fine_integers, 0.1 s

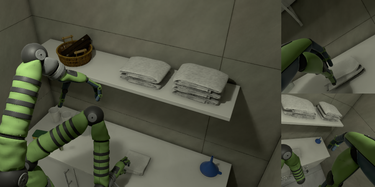R 356 68 755, 0 0 -100, 100 0 0, 118, tips 15 -28 141, 23 110 144, 6 110 144. L 558 199 76, 45 45 -77, -55 -54 -64, 30, tips 15 -18 147, 24 -64 143, 6 -64 144. Camera 307 -749 1414, 27 74 -62, 94 -34 0
35606,6827,75470,-22207,-22217,10,11810,1507,-2774,14082,2315,11015,14384,617,11043,14375,55835,19874,7568,-22883,9542,-3358,3038,1497,-1827,14655,2357,-6357,14341,590,-6371,14393

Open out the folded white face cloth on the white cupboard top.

35580,6837,75469,-22210,-22219,-7,11810,1507,-2774,14083,2316,11015,14384,617,11042,14376,56139,19820,6856,-22788,9623,-3463,3022,1501,-1779,14637,2356,-6392,14342,587,-6432,14328
